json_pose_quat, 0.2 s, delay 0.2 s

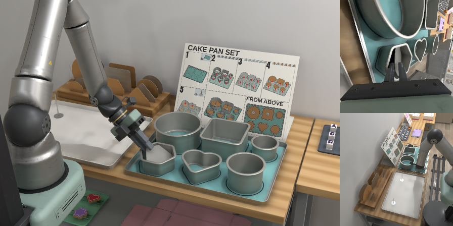R 356 -183 905, -2 -69 -72, -3 -72 69, 11. Base. Camera -776 -733 1736, 81 33 -49, 36 -93 -3
{"arm": {"position": [0.356, -0.183, 0.905], "rotation": [0.374, 0.927, -0.018, -0.006], "gripper": 0.011}, "base": [0.000, 0.000, 0.000]}

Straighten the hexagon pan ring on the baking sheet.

{"arm": {"position": [0.356, -0.178, 0.910], "rotation": [0.324, 0.946, -0.018, -0.006], "gripper": 0.014}}
